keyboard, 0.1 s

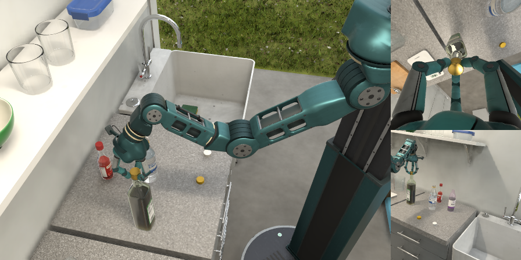R -184 835 662, -2 100 -1, 94 3 33, 25, tips 0 -21 152, 18 11 150, -18 10 151. Camera 1120, -1 71 71, 100 1 0

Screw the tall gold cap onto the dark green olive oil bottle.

> x15
